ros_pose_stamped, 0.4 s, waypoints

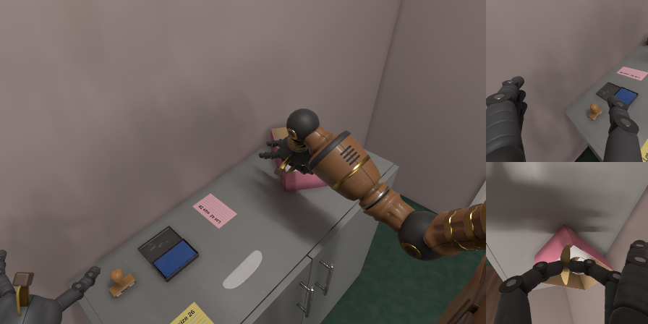R 616 -383 124, 28 -28 -92, 95 21 22, 6, tips 0 -15 128, 23 98 133, 0 9 130, -23 99 132. L 665 256 277, 83 -46 -31, -55 -74 -39, 126, tips 0 76 145, 23 -74 147, 0 -74 147, -23 -74 147. Camera 190 206 788, 55 -50 -67, -70 -71 -5
right_pose: {position: {x: 0.6159, y: -0.3832, z: 0.1242}, orientation: {x: 0.628, y: 0.752, z: -0.019, w: 0.199}}
right_gripper: {position: 0.0057}
right_thumb: {thumb_x: 0.0000, thumb_y: -0.0146, thumb_z: 0.1282}
right_index: {index_x: 0.0230, index_y: 0.0980, index_z: 0.1333}
right_middle: {middle_x: 0.0000, middle_y: 0.0087, middle_z: 0.1299}
right_ring: {ring_x: -0.0230, ring_y: 0.0995, ring_z: 0.1320}
left_pose: {position: {x: 0.6653, y: 0.2559, z: 0.2765}, orientation: {x: 0.723, y: -0.361, z: 0.589, w: 0.025}}
left_gripper: {position: 0.1261}
left_thumb: {thumb_x: 0.0000, thumb_y: 0.0758, thumb_z: 0.1449}
left_index: {index_x: 0.0230, index_y: -0.0741, index_z: 0.1465}
left_middle: {middle_x: 0.0000, middle_y: -0.0741, middle_z: 0.1465}
left_ring: {ring_x: -0.0230, ring_y: -0.0741, ring_z: 0.1465}

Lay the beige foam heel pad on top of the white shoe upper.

right_pose: {position: {x: 0.6457, y: -0.4355, z: 0.1255}, orientation: {x: 0.783, y: 0.590, z: -0.060, w: 0.188}}
right_gripper: {position: 0.0043}
right_thumb: {thumb_x: 0.0000, thumb_y: -0.0138, thumb_z: 0.1278}
right_index: {index_x: 0.0230, index_y: 0.1007, index_z: 0.1310}
right_middle: {middle_x: 0.0000, middle_y: 0.0080, middle_z: 0.1296}
right_ring: {ring_x: -0.0230, ring_y: 0.1015, ring_z: 0.1301}
left_pose: {position: {x: 0.6656, y: 0.2561, z: 0.2762}, orientation: {x: 0.723, y: -0.361, z: 0.589, w: 0.025}}
